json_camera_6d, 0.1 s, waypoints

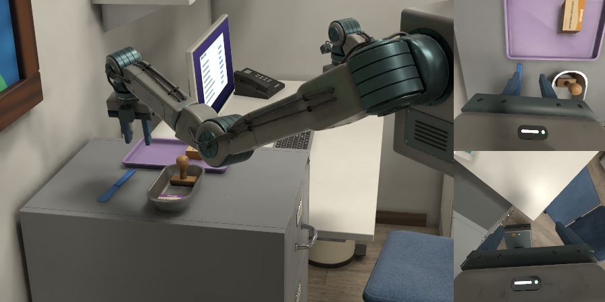R 321 -126 2105, 3 92 39, 84 -23 49, 110. L -219 -31 1867, 9 81 58, 96 9 -27, 42. Camera 793, -3 -92 -39
{"right": {"position": [0.321, -0.126, 2.105], "rotation": [-0.538, -0.313, 0.783, 0.843, -0.230, 0.487], "gripper": 0.110}, "left": {"position": [-0.219, -0.031, 1.867], "rotation": [0.267, -0.580, 0.769, 0.960, 0.089, -0.266], "gripper": 0.042}}

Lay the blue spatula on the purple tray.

{"right": {"position": [0.320, -0.126, 2.105], "rotation": [-0.538, -0.313, 0.783, 0.843, -0.230, 0.487], "gripper": 0.110}, "left": {"position": [-0.261, 0.023, 1.850], "rotation": [0.289, -0.559, 0.777, 0.953, 0.092, -0.287], "gripper": 0.042}}
